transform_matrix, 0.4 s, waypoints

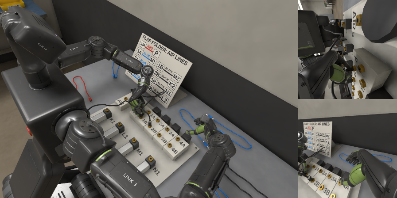R 469 -333 158, -11 67 -73, 99 17 1, 60, tips 15 10 125, 21 84 125, 4 85 125, -12 85 122, -28 87 110. L 381 -77 71, -17 -77 -62, 97 -24 3, 1, tips 15 -35 124, 16 -57 125, 7 -45 63, -10 -43 56, -22 -42 51. Base. Camera -28 -564 826, 48 51 -71, 76 -64 6
right matrix: -0.127 0.986 -0.110 0.469 0.720 0.168 0.673 -0.333 0.682 0.007 -0.731 0.158; gripper: 0.060; thumb: 0.015 0.010 0.125; index: 0.021 0.084 0.125; middle: 0.004 0.085 0.125; ring: -0.012 0.085 0.122; little: -0.028 0.087 0.110
left matrix: 0.169 0.971 -0.169 0.381 0.598 -0.237 -0.766 -0.077 -0.784 0.028 -0.620 0.071; gripper: 0.001; thumb: 0.015 -0.035 0.124; index: 0.016 -0.057 0.125; middle: 0.007 -0.045 0.063; ring: -0.010 -0.043 0.056; little: -0.022 -0.042 0.051
base: 0.000 0.000 0.000

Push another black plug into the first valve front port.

right matrix: -0.127 0.986 -0.110 0.468 0.720 0.168 0.673 -0.332 0.682 0.007 -0.731 0.158; middle: 0.004 0.086 0.125
left matrix: 0.166 0.971 -0.172 0.381 0.590 -0.237 -0.772 -0.074 -0.790 0.026 -0.612 0.069; gripper: 0.002; thumb: 0.015 -0.029 0.124; index: 0.016 -0.064 0.125; middle: 0.006 -0.044 0.072; ring: -0.009 -0.040 0.063; little: -0.021 -0.040 0.058
